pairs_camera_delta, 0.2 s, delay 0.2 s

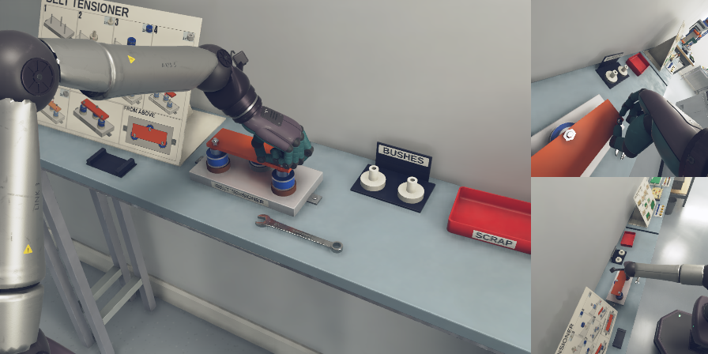R 32 -21 1089, 5 76 64, 98 7 -16, 9, tips 17 29 106, 18 64 108, 6 43 74, -10 41 66, -21 39 59. Base. Camera 1641, -6 -77 -64

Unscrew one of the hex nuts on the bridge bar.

position x=-1 y=+1 z=+2 rotation rx=+0.3 ry=+10.7 rz=+7.9 grip=+1 thumb thumb_x=+0 thumb_y=+0 thumb_z=+0 index index_x=+0 index_y=-1 index_z=+0 middle middle_x=+0 middle_y=+0 middle_z=+0 ring ring_x=+0 ring_y=+0 ring_z=+0 little little_x=+0 little_y=+0 little_z=+0 | base forward=+0 left=+0 turn_left=+0.0
